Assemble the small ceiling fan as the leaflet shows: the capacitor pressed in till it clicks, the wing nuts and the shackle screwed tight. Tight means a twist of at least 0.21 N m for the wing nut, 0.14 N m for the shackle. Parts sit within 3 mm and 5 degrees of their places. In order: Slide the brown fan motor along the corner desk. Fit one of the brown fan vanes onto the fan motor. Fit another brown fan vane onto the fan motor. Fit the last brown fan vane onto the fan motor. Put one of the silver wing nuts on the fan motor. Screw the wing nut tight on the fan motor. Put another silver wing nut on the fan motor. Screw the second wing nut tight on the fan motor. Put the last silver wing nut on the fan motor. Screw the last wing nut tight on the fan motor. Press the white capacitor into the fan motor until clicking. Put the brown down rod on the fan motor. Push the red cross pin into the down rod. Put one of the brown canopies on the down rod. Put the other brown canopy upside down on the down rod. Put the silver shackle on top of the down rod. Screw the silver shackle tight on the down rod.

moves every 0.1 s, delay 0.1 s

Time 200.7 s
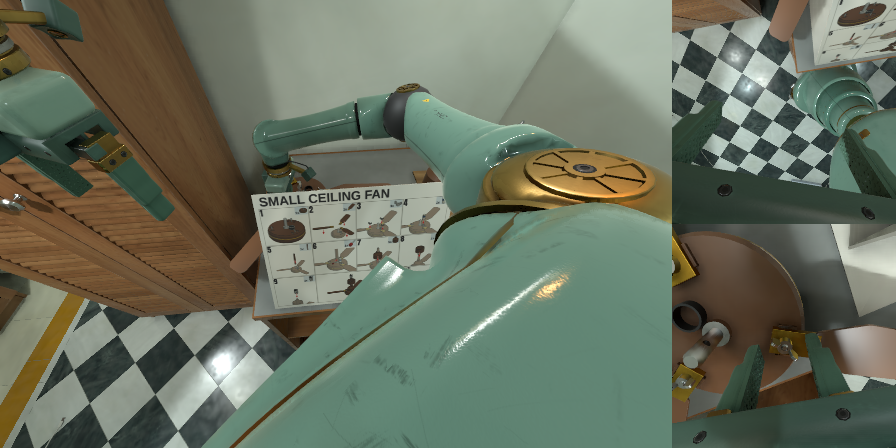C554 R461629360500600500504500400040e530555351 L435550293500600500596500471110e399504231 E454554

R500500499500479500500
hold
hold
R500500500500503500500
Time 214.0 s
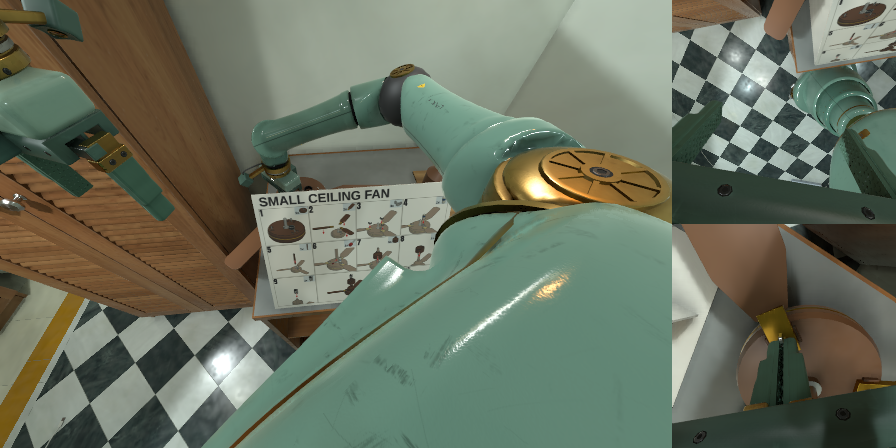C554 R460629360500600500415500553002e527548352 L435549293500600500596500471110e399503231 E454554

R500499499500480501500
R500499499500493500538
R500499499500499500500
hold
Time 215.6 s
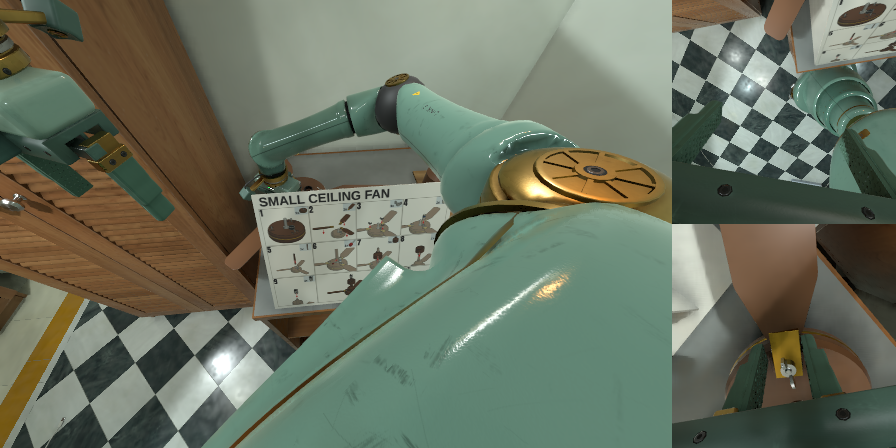C554 R459632356500600500411500546026e526550351 L435549293500600500596500471110e399503231 E454554

hold
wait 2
R500500499500500500515
hold
hold
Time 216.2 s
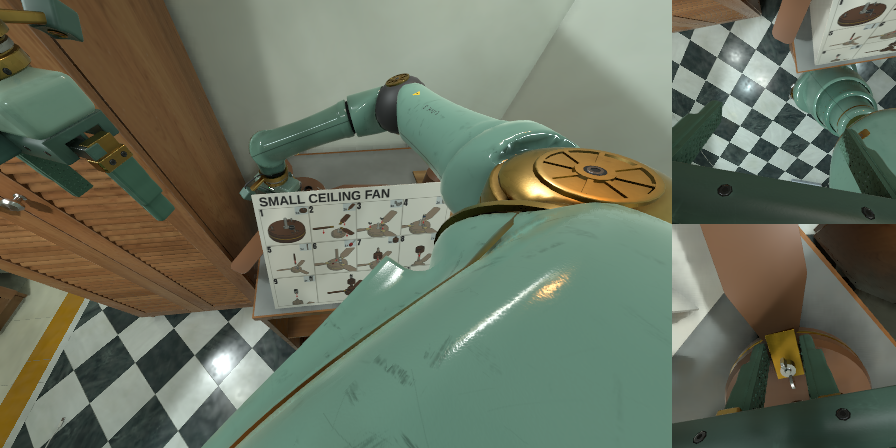C554 R459632356500600500411500546040e526551351 L435549293500600500596500471110e399503231 E454554

R500499500
R501496502500498500500
R501492504500496500500
R503491508500493500500
R505492511500489500500
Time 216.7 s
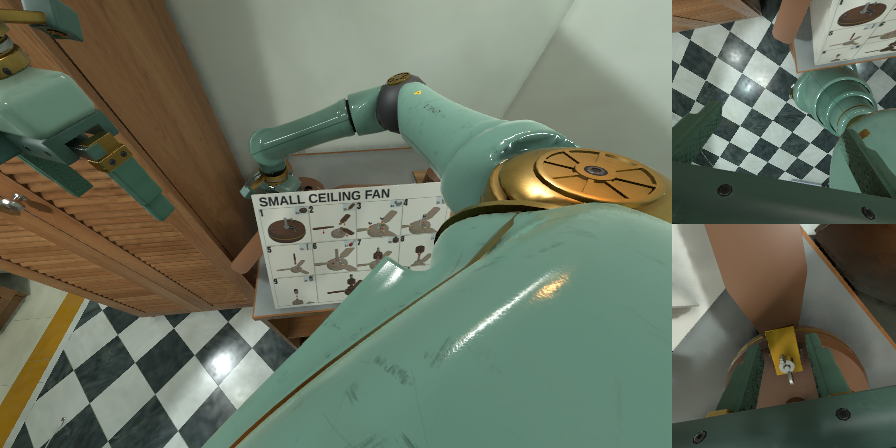C554 R459630357500600500409500542040e527550351 L435549293500600500596500471110e399503231 E454554

R505495510500489500500
hold
R501499500500499500460
R500499499500500500500
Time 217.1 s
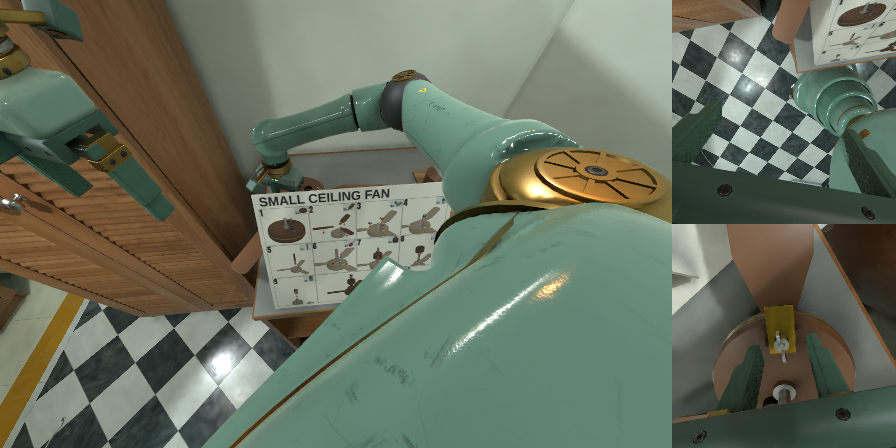C554 R460629361500600500405500531038e528549352 L435549293500600500596500471110e399503231 E454554

hold
hold
R500500500500506500500
R500500500500518500500
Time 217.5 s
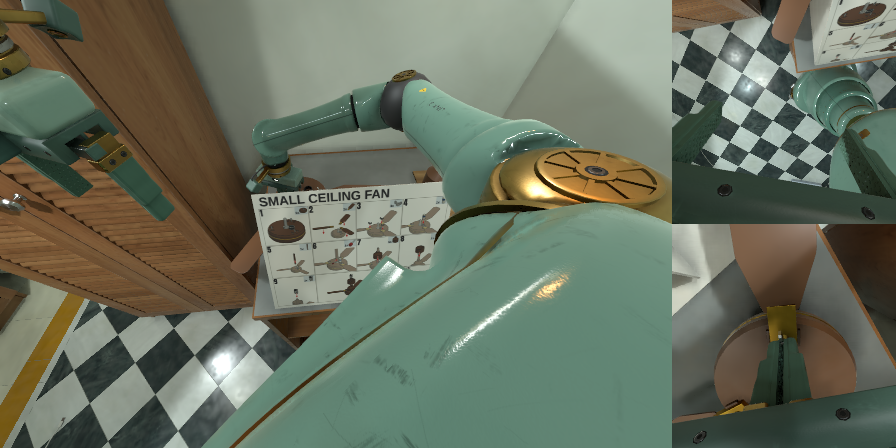C554 R460629361500600500405500532002e528549352 L435549293500600500596500471110e399504231 E454554

R500500500500531500500e498494500
R499500500500541500500
R499499500500546500500
R499499500500548500500
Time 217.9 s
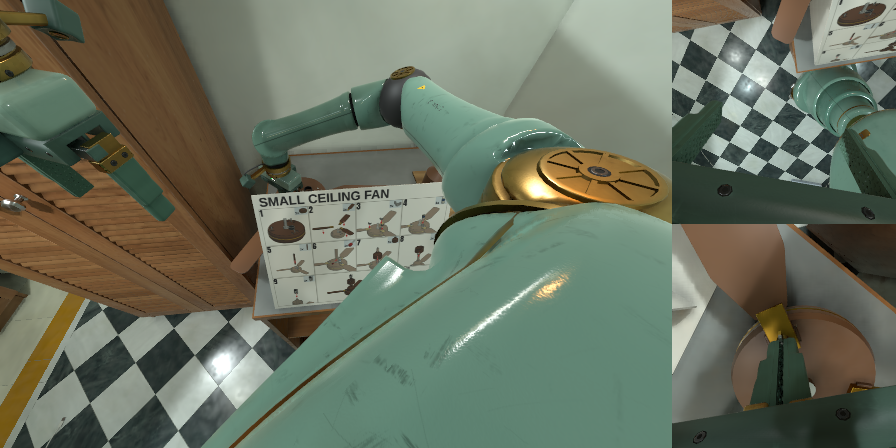C554 R460629361500600500432500573002e527548352 L435550293500600500596500471110e398504231 E454554

R499499500500549500500
R499499500501549500500
R499499500501549500500e495492501
R499500501500549500500
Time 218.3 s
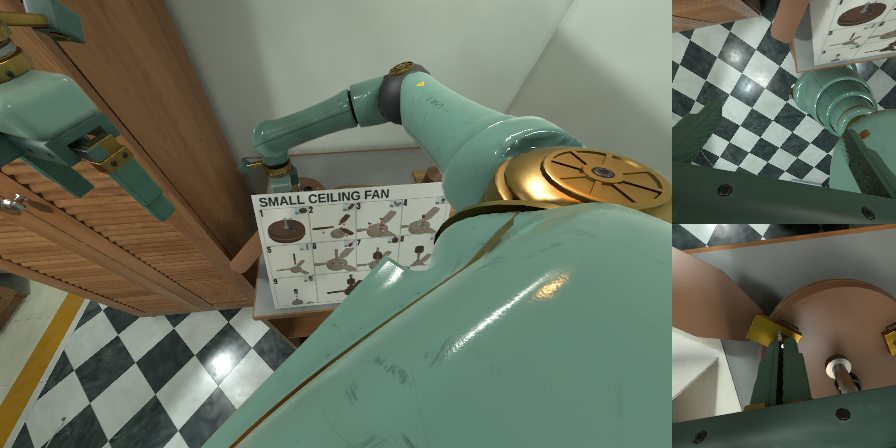C554 R460629360500600500496500600002e526545352 L435550293500600500596500471110e398504231 E454554

R499500501500544500500
R499499501500535500500
R499499500500527500500
R500499501500523500500
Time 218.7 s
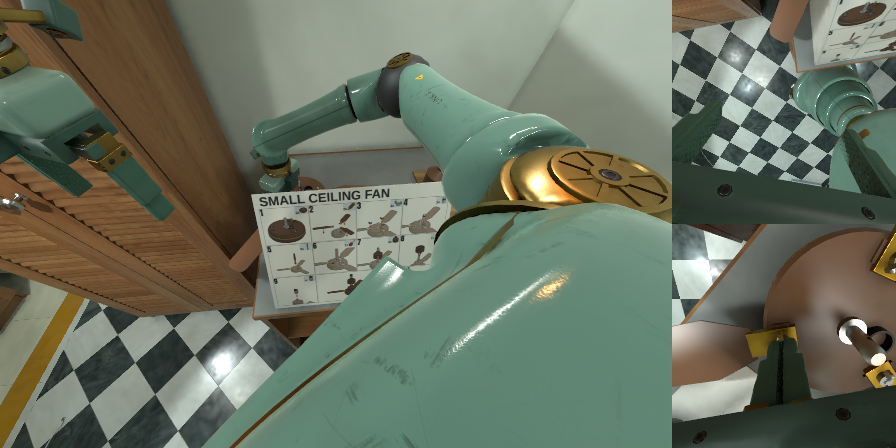C554 R460629360500600499552501585002e525543352 L435549293500600500596500471110e399503231 E454554

R500499501500522500500
R500499501501521500500
R500499501501521500500e497494500
R501499501500521500500
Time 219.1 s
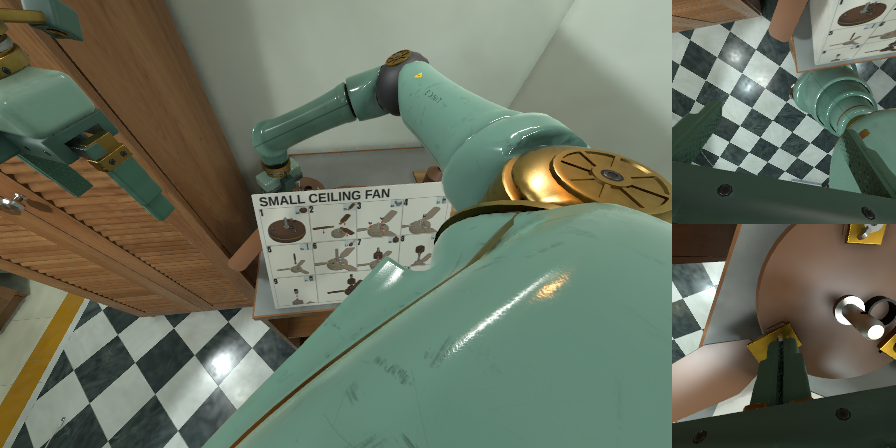C554 R460629360500600500576500565002e525542352 L435549293500600500596500471110e399503231 E454554

R501499501500517500500
hold
hold
hold
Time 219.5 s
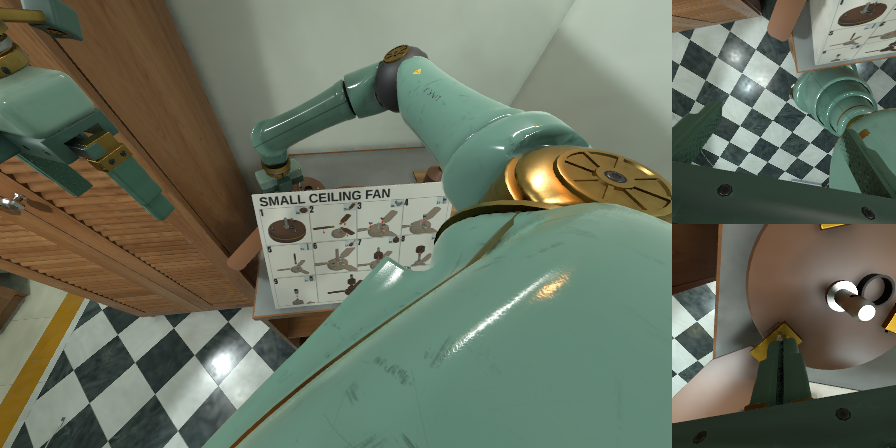C554 R460629360500600500586501551003e524541352 L435549293500600500596500471110e399503231 E454554

R501499500500500500500
hold
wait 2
R501499500500500500538
hold
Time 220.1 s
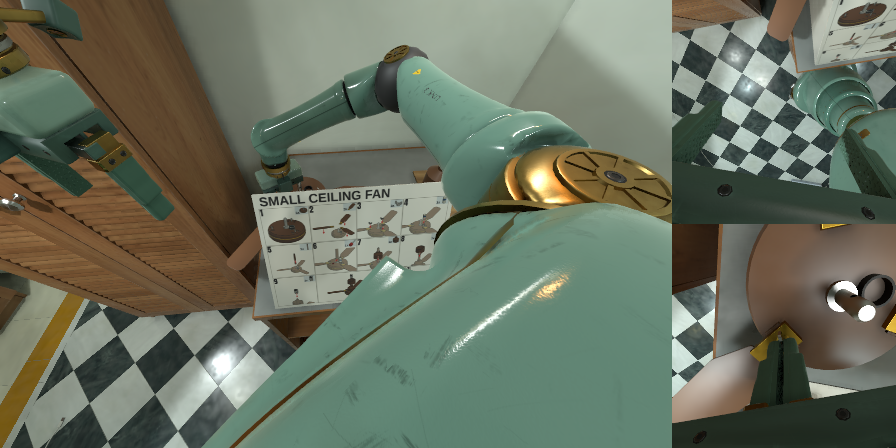C554 R460629360499600499586501552020e525541352 L435549293500600500596500471110e399503231 E454554

hold
R500500499
hold
hold
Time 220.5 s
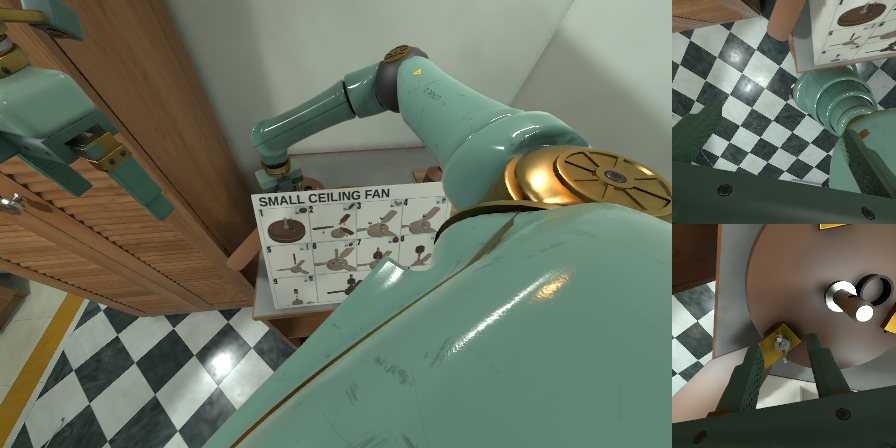C554 R460629360499600499586501552040e524541352 L435549293500600500596500471110e399503231 E454554

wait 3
R500499499500502500500
hold
hold
R500500500501500499500
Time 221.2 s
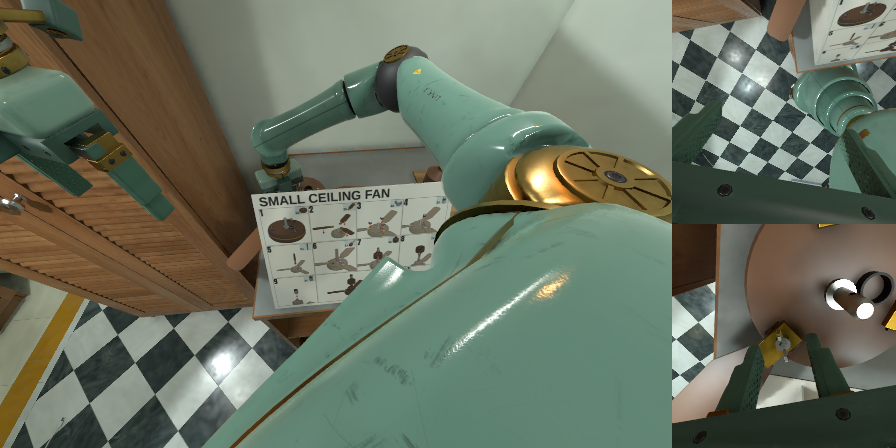C554 R460629360499600499587501550040e524541352 L435549293500600500596500471110e399503231 E454554

R499500501
hold
R500499499500500500460
R500499499
